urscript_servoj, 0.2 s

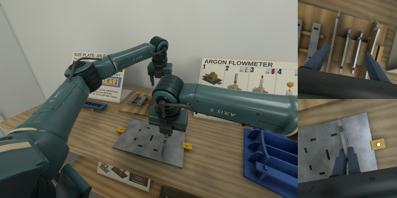R joints 102 -11 -89 85 -99 86 82, 405 169 59, 35 10 -93, 26 -96 0, 6. L joints 105 41 -88 66 -99 88 41, 632 325 136, 36 10 -93, 27 -96 0, 77. Torso joints 261. Base. Head 34 28. Camera 105 51 366, 73 49 -48, 56 -83 0
servoj([1.7866, -0.1854, -1.5536, 1.4900, -1.7253, 1.5028, 1.4235]) # right
rq_move(241) # right
servoj([1.8273, 0.7121, -1.5360, 1.1599, -1.7211, 1.5431, 0.7093]) # left
rq_move(77) # left
set_torso([0.261])
set_base([0.000, 0.000, 0.0000])
set_head([0.5887, 0.4972])

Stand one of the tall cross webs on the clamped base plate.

servoj([1.7861, -0.1841, -1.5540, 1.4872, -1.7263, 1.5017, 1.4193]) # right
rq_move(255) # right
servoj([1.8274, 0.7125, -1.5360, 1.1608, -1.7211, 1.5432, 0.7097]) # left
